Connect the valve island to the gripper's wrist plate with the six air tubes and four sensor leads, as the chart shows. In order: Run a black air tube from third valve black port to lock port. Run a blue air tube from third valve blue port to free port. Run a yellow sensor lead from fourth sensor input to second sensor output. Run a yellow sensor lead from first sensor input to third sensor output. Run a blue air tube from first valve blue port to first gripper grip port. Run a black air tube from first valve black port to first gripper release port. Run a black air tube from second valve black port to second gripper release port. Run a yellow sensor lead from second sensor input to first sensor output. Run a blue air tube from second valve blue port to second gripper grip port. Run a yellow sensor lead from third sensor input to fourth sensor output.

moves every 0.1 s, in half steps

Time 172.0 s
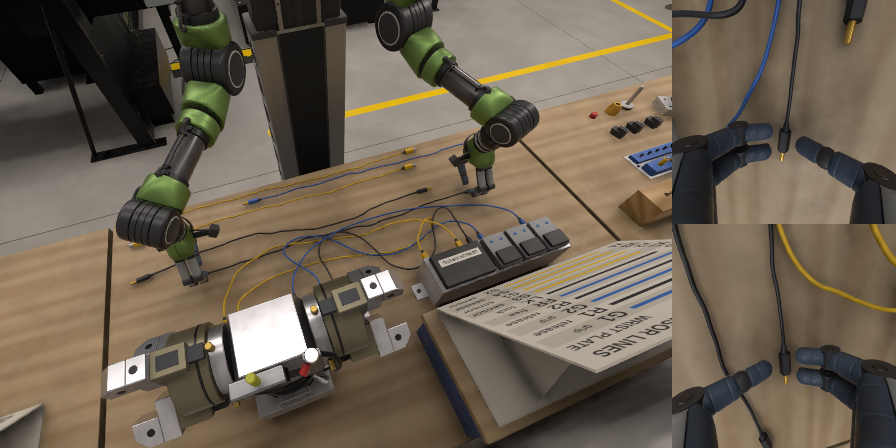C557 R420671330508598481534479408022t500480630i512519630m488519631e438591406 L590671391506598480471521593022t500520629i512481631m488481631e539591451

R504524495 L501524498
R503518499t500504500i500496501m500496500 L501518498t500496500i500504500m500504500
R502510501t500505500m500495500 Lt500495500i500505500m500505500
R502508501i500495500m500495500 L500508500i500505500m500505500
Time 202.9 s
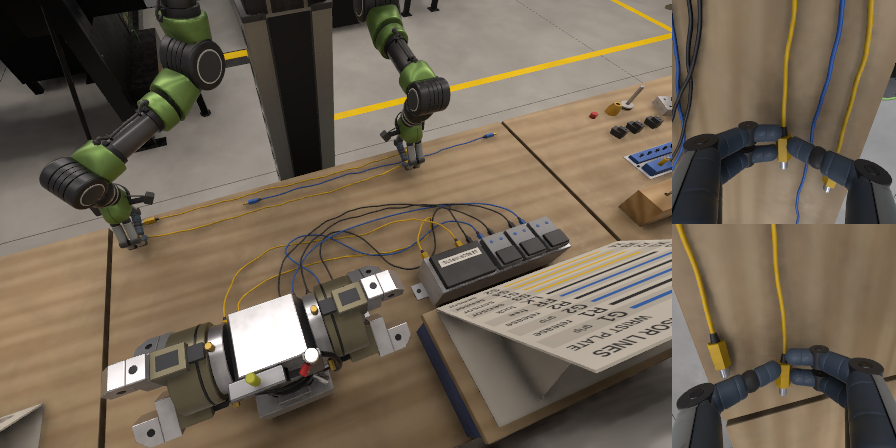C557 R378669352507598480533478408005t500489628i512510630m488512631e422595420 L550670414508597479467522592006t500511627i512489630m488488630e526593490

Rm500494497 Lt500496498i500504498m500504498
Rt500505498i500495498 Lt500495498i500505498m500505498
Rt500506497i500494497m500493496 Lt500494497i500506497m500506497
R502496501500498500500m500492496 L500498500
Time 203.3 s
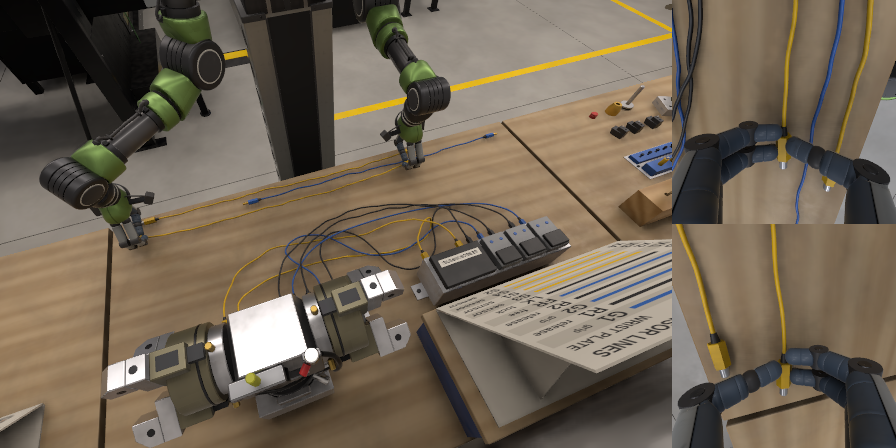C557 R378669352507598480533478408004t500489628i512510630m488512631e422595420 L550669414508598479467522592005t500510627i512490630m488488631e526593490

R510486497500494500500i500493496 L503488492498506499500t500494497i500507497m500507497
R520474490502486501500t500507496m500491495 L504474482496514499500t500493496i500507496m500507496
R536460483502476501500 L506460472491524497500i500508496
R550448473504468501500 L507450462485532495500
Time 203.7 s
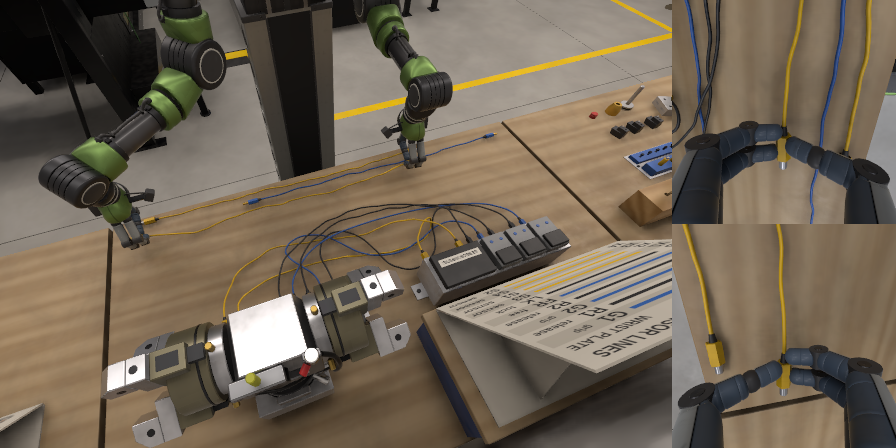C557 R382665350509598482542480412004t500490627i512510630m488512631e423595421 L551665410507597475476526594004t500510627i512490631m488488631e526593489

R565442466506458502500t500508496i500492495m500490494 L511444451484544492500
R576438461508452503500 L513440441484554490500
R581442459508448503500t500509495i500491494m500489493 L513442435488558487500
R583448460508446503500 L514448433493560485500
